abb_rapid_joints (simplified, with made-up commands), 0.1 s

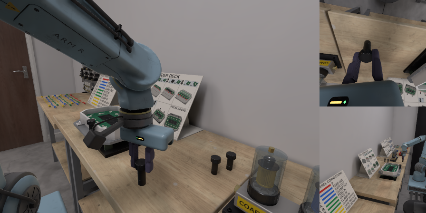R joints -57 -26 -61 135 -47 72 -29, 297 -112 107, 0 -1 -100, -36 93 -1, 26. Torso joints 381. Base. Camera 124 -380 315, 64 73 -26, 75 -66 2
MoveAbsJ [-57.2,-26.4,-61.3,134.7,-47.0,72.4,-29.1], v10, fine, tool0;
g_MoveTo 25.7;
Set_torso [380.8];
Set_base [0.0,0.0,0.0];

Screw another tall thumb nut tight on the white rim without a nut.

MoveAbsJ [-62.8,-29.2,-53.0,133.2,-47.7,80.4,-39.7], v400, fine, tool0;
g_MoveTo 0.0;
